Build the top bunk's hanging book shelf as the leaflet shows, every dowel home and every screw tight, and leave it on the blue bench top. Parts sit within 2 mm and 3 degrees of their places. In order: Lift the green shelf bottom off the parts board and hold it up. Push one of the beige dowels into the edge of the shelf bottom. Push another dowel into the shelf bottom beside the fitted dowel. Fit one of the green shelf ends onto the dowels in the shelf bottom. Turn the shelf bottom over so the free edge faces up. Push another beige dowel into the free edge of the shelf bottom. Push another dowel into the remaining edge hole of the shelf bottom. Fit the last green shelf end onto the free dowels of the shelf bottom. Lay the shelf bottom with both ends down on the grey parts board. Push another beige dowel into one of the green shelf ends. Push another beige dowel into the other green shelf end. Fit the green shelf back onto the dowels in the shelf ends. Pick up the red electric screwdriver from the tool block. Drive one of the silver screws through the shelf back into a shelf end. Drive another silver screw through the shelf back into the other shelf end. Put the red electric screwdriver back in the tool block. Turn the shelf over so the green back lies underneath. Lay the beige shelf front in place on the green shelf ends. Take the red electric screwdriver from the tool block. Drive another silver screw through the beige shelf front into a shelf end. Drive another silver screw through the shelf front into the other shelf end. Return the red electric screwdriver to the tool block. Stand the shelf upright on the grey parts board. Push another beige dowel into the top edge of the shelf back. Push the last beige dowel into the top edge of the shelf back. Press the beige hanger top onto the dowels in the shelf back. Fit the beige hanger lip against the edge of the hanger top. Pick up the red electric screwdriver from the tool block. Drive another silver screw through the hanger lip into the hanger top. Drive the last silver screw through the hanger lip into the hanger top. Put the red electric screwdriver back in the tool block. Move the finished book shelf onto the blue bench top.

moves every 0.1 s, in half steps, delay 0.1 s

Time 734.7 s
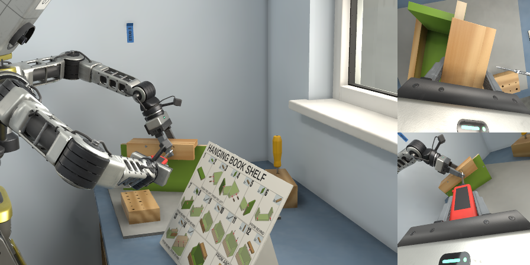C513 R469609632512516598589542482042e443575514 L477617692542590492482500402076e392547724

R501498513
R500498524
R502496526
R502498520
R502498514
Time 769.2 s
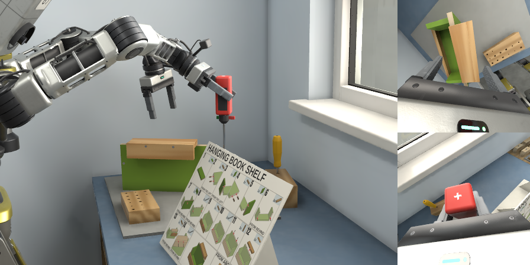C513 R525563639580558483480500402042e458519581 L471584691516598507444515418096e396528716

hold
hold
hold
R500498497 B500500501
L499500501 B500500503
R500498494 L496500504 B500500505
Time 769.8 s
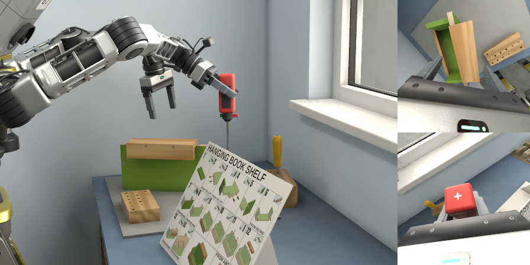C513 R526563639580557484481500402042e458519580 L470584692516598507445515418096e395528716

R499500493500502500500 L494500505500498500500 B500500506
R500498489 L495500507 B500500508
R501498486500502500500 L495500507 B500500510
R502498482500504500500 L493500507500498500500 B500500512
R504498478500504500500 L493500507 B500500514
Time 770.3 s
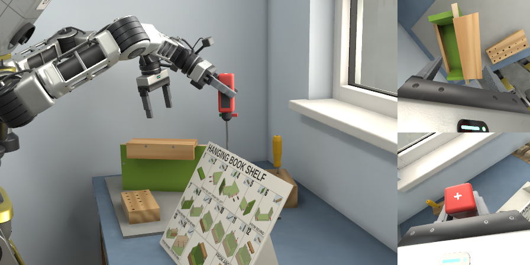C513 R525563641581557485482500402042e460518581 L466584697516598508448515416096e390528718

R505498473500504500500 L495500507500498500500 B500500515
R504498469500506500500 L497498506 B500500517
R506498465500508500500e501494480 L496498504500498500500 B500500518
R506498462500506500500e499490479 L494500505 B500500519
R506498459500506500500 L496500504 B500500520
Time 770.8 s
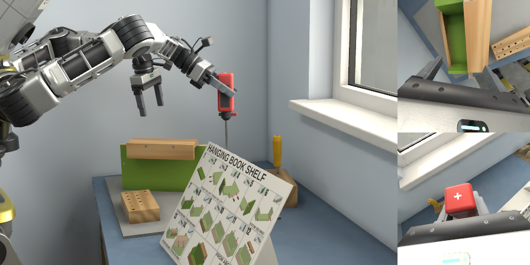C513 R525563643581557486483500401042e462517582 L459584705515598509455515412096e382528721

R506498456500508500500 L497500503 B500500521
R508500452499510501500 L494500503500498500500 B500500522
R509498451500508500500 L496500504 B500500523
R509498451500508500500 L497500503 B500500524
R509498448500510500500 L497500503 B500500524
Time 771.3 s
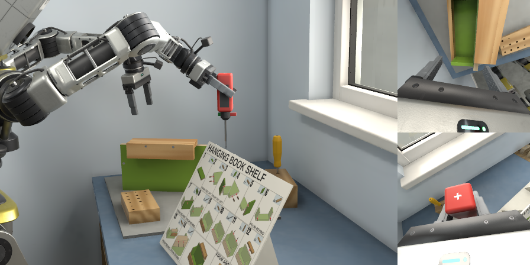C513 R524563645581557487484500401042e465516583 L449584714514598511464515408096e371528723

R509498445500510500500 B500500524
R509498445500510500500 B500500524
R511498444500510500500e500494465 L499498499 B500500525
R511498444500510500500 B500500525
R509498445500510500500 B500500524
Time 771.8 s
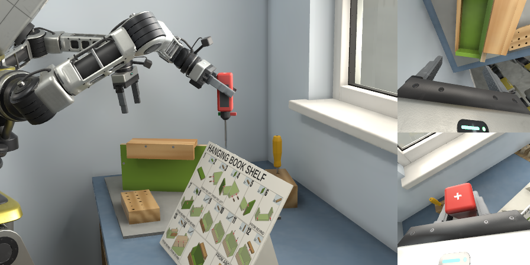C513 R524563645581557487484500401042e469516582 L439584723513598512473515405096e360528724

R508498444500510500500 L501500499 B500500523
R511498444500510500500 B500500522
R509498445500510500500 L503500497 B500500521
R509500448500510500500 B500500521
R509498451500508500500 L501500499 B500500520
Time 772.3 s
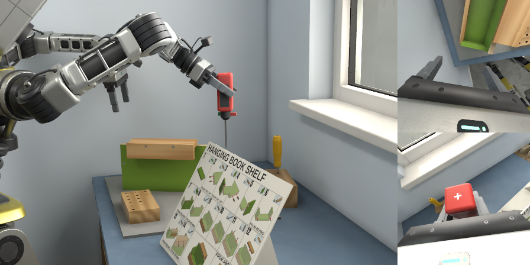C513 R525563644581557487483500401042e472517581 L430584728512598513480515403096e351528724

R508498452500508500500 L501500499 B500500519
R508498455500508500500e498498469 L504500496500502500500 B500500517
R509498456500508500500 L506500497 B500500516
R506498459500508500500 L506500497 B500500514
R506500462499506501500 L506500497 B500500513
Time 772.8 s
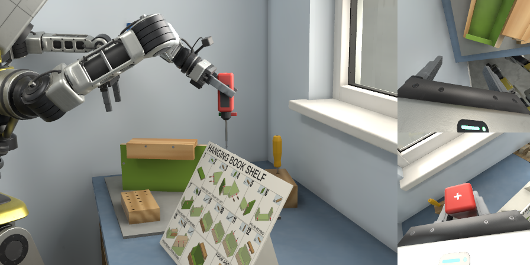C513 R525563643581557486483500402042e475518580 L423584732511598513486515402096e345528723

R506498468500506500500 L506500495500502500500 B500500511
R505498471500506500500 L504500496 B500500509
R503498473 L506500497500502500500 B500500507
R504498478499504499500 L507500496 B500500505
R504498483 L507500496500502500500 B500500504
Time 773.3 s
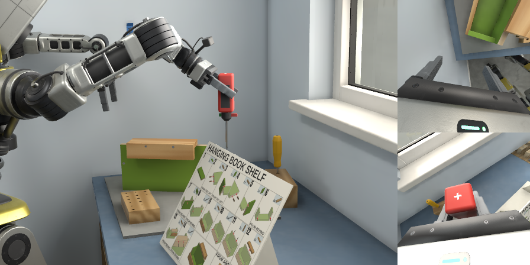C513 R525563640581557485481500402042e476519578 L421584733511598514488515402096e343528722

R502498487500502500500 L507500496
R499498490 L506500497
R500498492500502500500 L506498497500502500500
R500498494 L506498497
R500498497 L501500499
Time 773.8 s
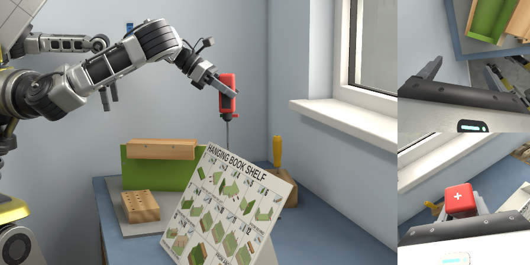C513 R526563638580557484480500402042e476520576 L423584733511598513486515402096e345528721

hold
hold
hold
R518508513500496500500e507512507
R537516528500494500500e515526519
R555528542500490500500e520540531
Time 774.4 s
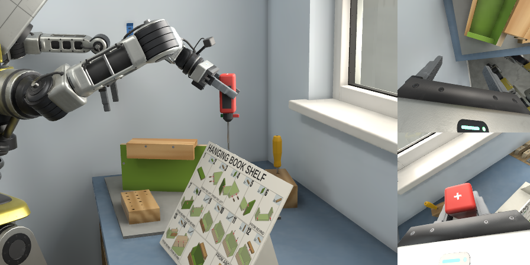C513 R528564640581557485482500402042e478523578 L422584733511598513486515402096e345528721

R566532551500488500500e520546536
R573536555500486500500e515540543
R574536557501486499500e509526549
R574534557501486499500
R574534557501486499500
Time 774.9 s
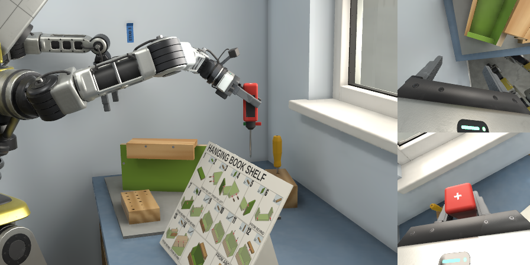C513 R547573653582557493492500400042e481532591 L423584733511598514486515402096e345528721

R574534557500486500500
R571534557500486500500
R566532554501486499500
R560532548501488499500
R540536531501492499500
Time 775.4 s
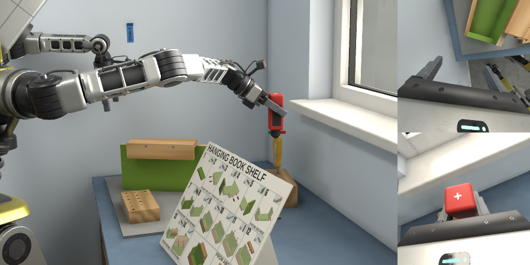C513 R566583668582558503504500400042e480543610 L423584733511598514486515402096e345528721

R516536515
R503522503
R499506501500498500500
hold
hold
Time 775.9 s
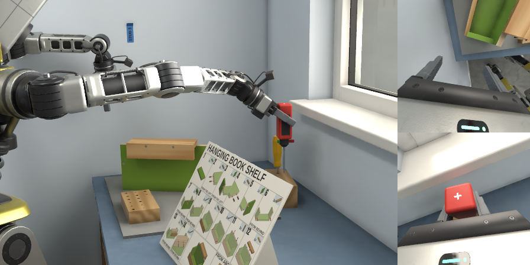C513 R570590671582557505507500400042e479548614 L423584733511598513486515402096e345528721

hold
hold
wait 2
R497512500
R497526500
R497530500
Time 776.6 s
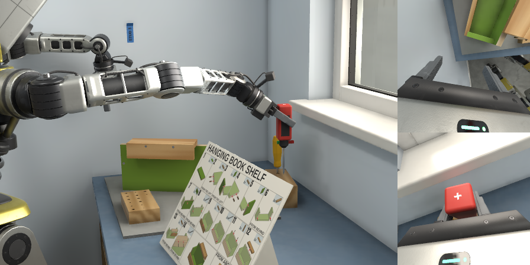C513 R570593671582557506507500400042e479549614 L423584733511598513486515402096e345528721

R499524501
R497516500
R499512499
R499510499
R500508500
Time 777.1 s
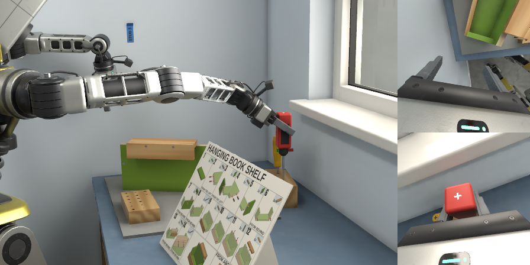C513 R570598671582557506507501400042e479551614 L423584733511598513486515402096e345528721

R500504500
hold
hold
hold
R499514499
R499528499
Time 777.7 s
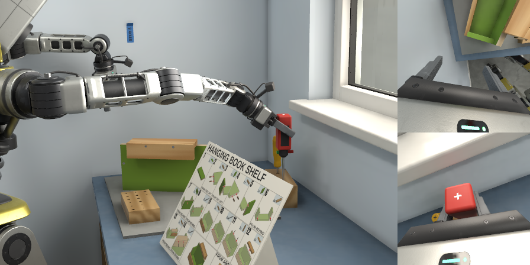C513 R570599671582557506507501400042e478553615 L423584733511598513486515402096e345528721

R500538497
R500536497
R499536499
R499534499
R499528499
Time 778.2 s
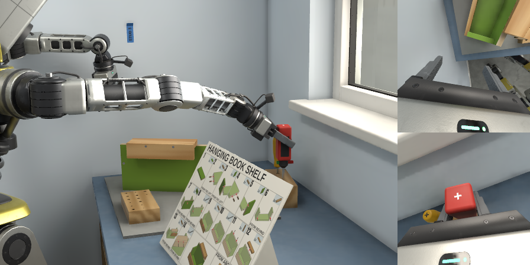C513 R570609671582558506507501400042e477559617 L423584733511598513486515402096e345528721

R500520497
R500510497
R499504499499500499530
hold
hold
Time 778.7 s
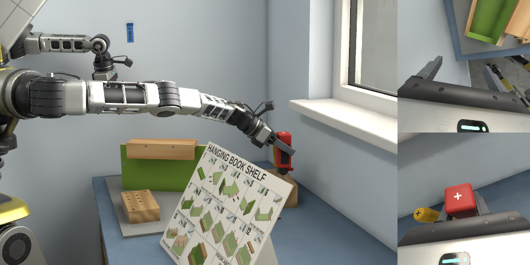C513 R570613670582557506507501400070e476561618 L422584733511598513486515402096e345528721

hold
hold
R500500500
R499498501
R486490499e510474488
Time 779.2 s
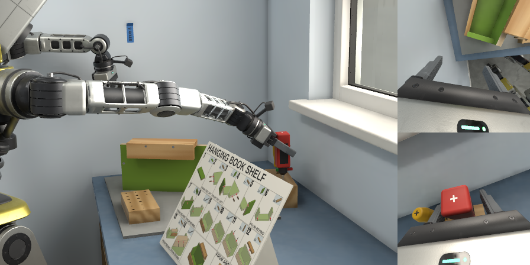C513 R570613671582557506507500400072e476561618 L422584733511598513486515402096e345528721

R470480497e520456465
R461466496e523456454
R453458497e519458453
R441446500500502503500e514454460
R423450503500504506526e509456465
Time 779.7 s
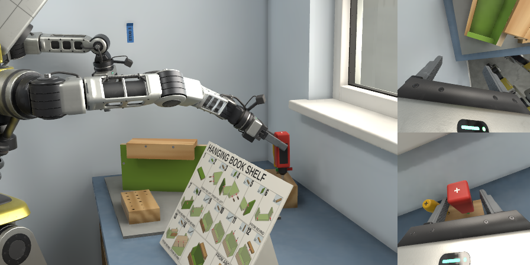C513 R560605670582557506507500400072e481549607 L423584733511598513486515402096e345528721

R407470515500506511500e501464483
R396492525499508517500
R390504531501508518500
R387506531502508520500
R387506531501508521500
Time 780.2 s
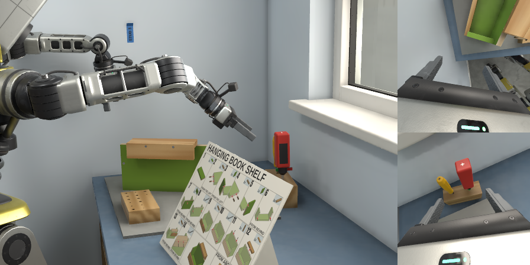C513 R534600675575566502501502400098e481543607 L422584733511598513486515402096e345528721

R387504531499508520500e486486535
R387504531501508518500
R387504531501510518500
R387506531501510521500
R387506531501508521500
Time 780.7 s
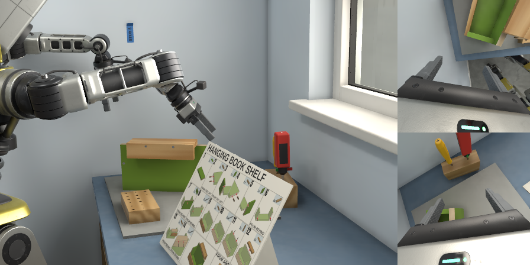C513 R503601683562578497493502400098e476541617 L422584733511598513486515402096e345528721

R387506531499508520500e476498544
R387506531501508518500e471496548
R390502531501508518500
R396506528501508518500
R426518520501506513500
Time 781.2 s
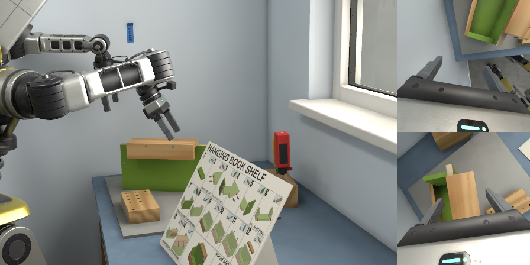C513 R473602692547588493485501401098e469542629 L422584733511598513486515402096e345528721

R457528512500502508500
R483520505
R496506501501500501500
hold
hold
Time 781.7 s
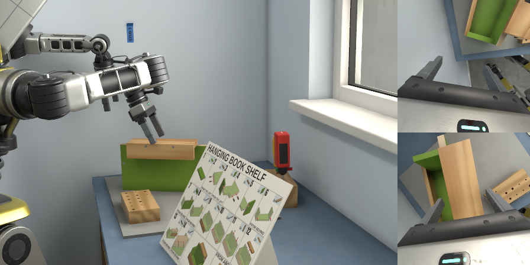C513 R465606694542590493483500401098e468544632 L422584733511598513486515402096e345528721

hold
hold
hold
R506512500
R511526498499502501500
R516534496
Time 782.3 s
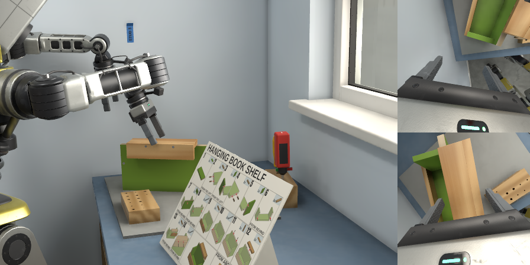C513 R466609694542591492482500402098e468545632 L422584733511598513486515402096e345528721

R517536498
R517536498
R516536496
R516534496
R513530496
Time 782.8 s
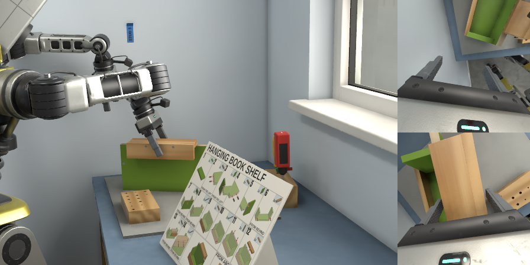C513 R470618693541591492482500402098e469551631 L422584733511598513486515402096e345528721

R507518499
R503506500
hold
R500498500500500500460
R500500500500500500460
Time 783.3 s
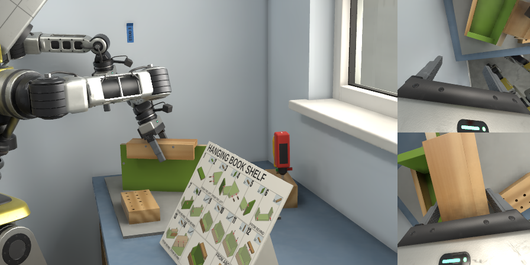C513 R472621693542591492482500402086e469552631 L422584733511598513486515402096e345528721

R500500500500500500460
R500500500500500500460
R500500500500500500460
R500500500500500500460e499494501
Re499492501
hold
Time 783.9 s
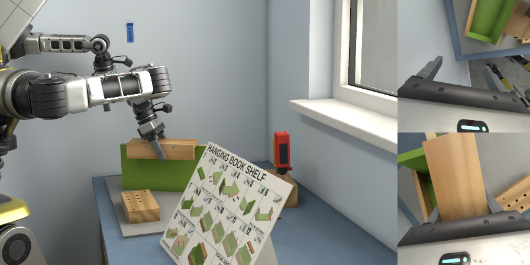C513 R472621693542591493482500402076e469551631 L422584733511598513486515402096e345528721

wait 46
R500498500
R500488500
R500478500
R499466501
R497458503
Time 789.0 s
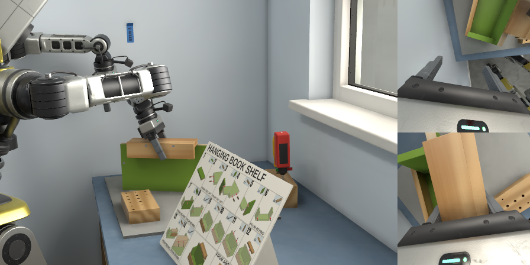C513 R472619692541591489482496402076e469550631 L423585733511599513486515402096e345528721

R498454507
R500456506
R500468503
hold
hold
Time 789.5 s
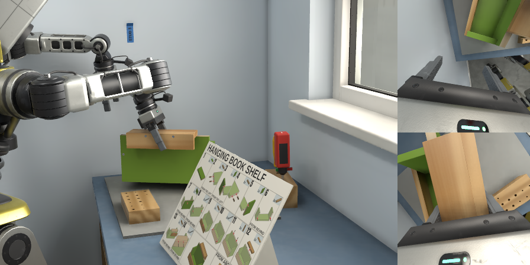C513 R472612693541591490482497402075e469547630 L423585733511598513486515402096e345528721

R497490503
hold
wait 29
R506490480507510499500
R517490457507520499500
R528490439506528497500
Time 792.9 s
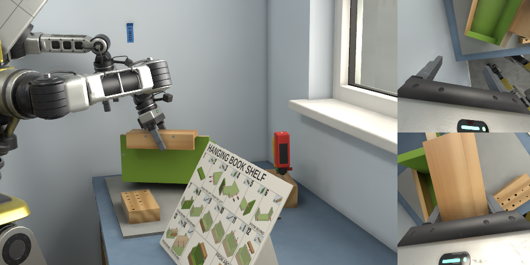C513 R473613690540591488478497403075e471547627 L423585733511599513486515402096e345528721

R528490433506530497500
R528490430504530499500e529486446
R530490429504530499500
R531490431506530497500
R533490432506530495500
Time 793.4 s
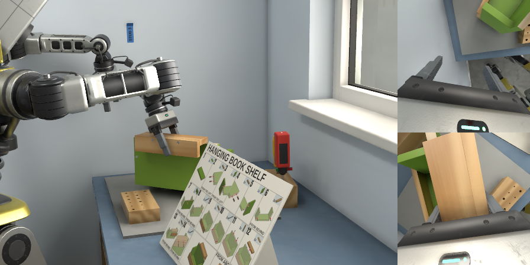C513 R481613671535591477451497413075e478546614 L423585733511599513486515402096e345529721

R534490433504528496500
R537488436504524496500
R541486441504522496500
R546486444504520496500
R549486444504518496500
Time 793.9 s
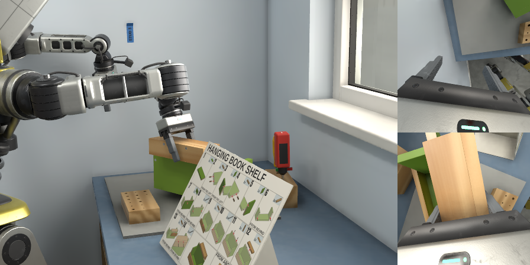C513 R492613653529591469432497427075e483547599 L423585733511598513486515402096e345529721

R550484445506516495500e507488442
R549482447505516493500
R550482448505516493500
R550484448503512494500
R550486448503510494500
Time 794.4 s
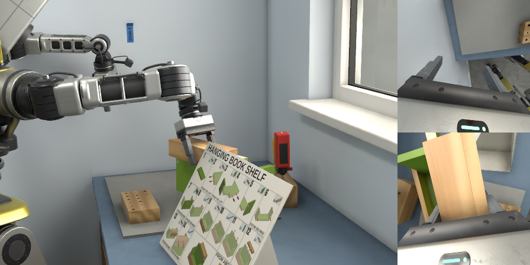C513 R506611638524591465422497438075e484547586 L423585733511599513486515402096e345529721

R550486448
R553486448
R552488450506496495500
R552490450505494493500
R552490450505492493500e492496453
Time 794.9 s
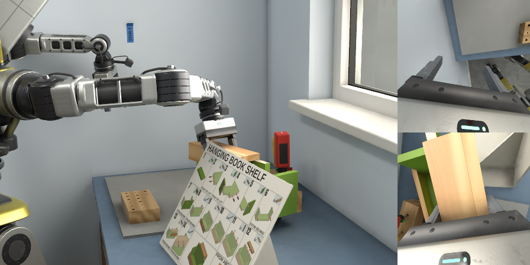C513 R520611623523591465421497439075e483548574 L423585733511599513486515402096e345529721

R553490448503492494500
R552490450503492494500
R552490450505492493500
R552488450505494493500
R552488450505494493500
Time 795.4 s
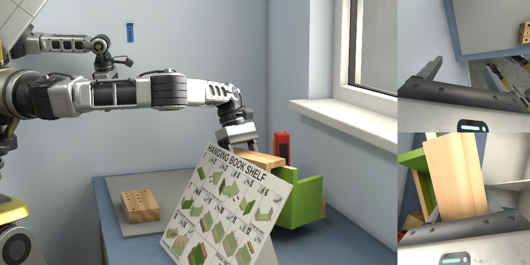C513 R534612608527591467427497432075e482549565 L423585733511599513486515402096e345528721

R550490448
R549492447
R545494448504508496500
R542494451503514494500
R540494452505518493500
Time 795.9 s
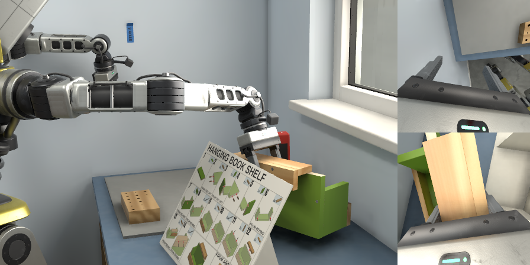C513 R548613593525591467426496433075e481550563 L423585733511598513486515402096e345528721

R537496449505522493500e501494507
R535498449505526493500e504496513
R533500453502524493500
R524510467502516493500
R515518484503508492500
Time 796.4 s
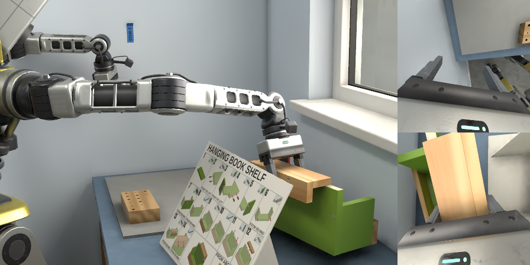C513 R557616579518591462413497450075e483552570 L423585733511598514486515402096e345529721

R506520497505504493500
R501516501
R500510503
R501506501
R499506501
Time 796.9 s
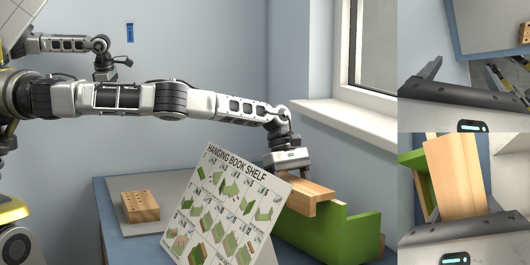C513 R558622578520591463412499452075e483555571 L423584733511598514486515402096e345528721

R499508501
R497508500
R497508500499500501522
hold
hold
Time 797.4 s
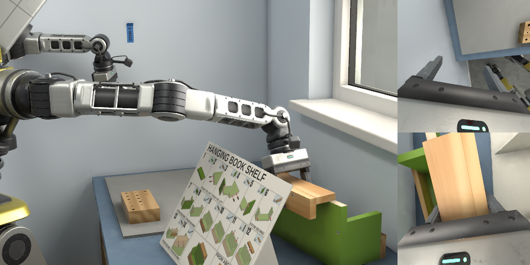C513 R559624578520591463412500453097e483555572 L422585733511598513486515402096e345529721

R499500499
hold
hold
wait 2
R495478510
R489454518
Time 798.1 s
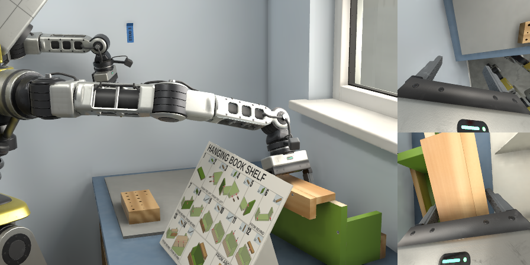C513 R558622579520591463412500453097e483555571 L423584733511598513486515402096e345529721

R486438523
R485434525
R481426520
R477420516
R471412507e488468473
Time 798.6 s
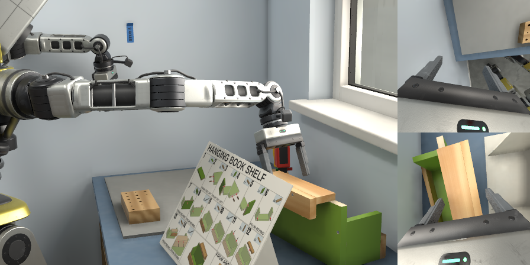C513 R553603585520591463412500452097e482548566 L422584733511598513486515402096e345529721

R470408503e490472474
R475422499e494484481
R480444499e495488488
R489472500
R497490500 L500500500
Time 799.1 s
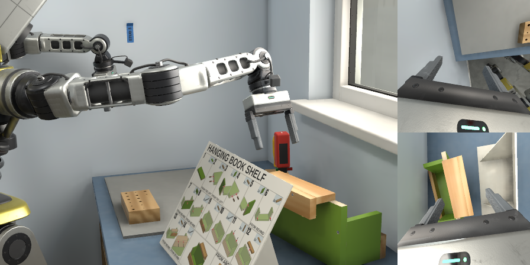C513 R547586585520591463412500452097e480543561 L422585733511598513486515402096e345528721

hold
hold
hold
hold
hold
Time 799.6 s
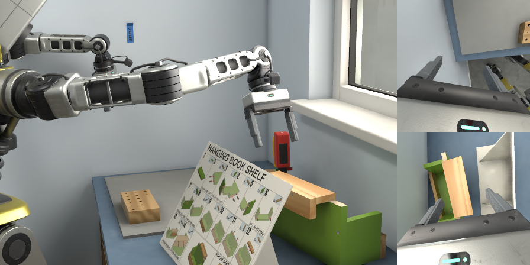C513 R547585585520591463412500453097e480543561 L422584733511598513486515402096e345528721

hold
hold
hold
hold
hold
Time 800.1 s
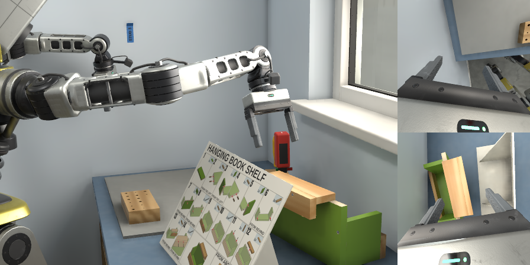C513 R547585585520591463412500453097e480543561 L422584733511598513486515402096e345528721

done
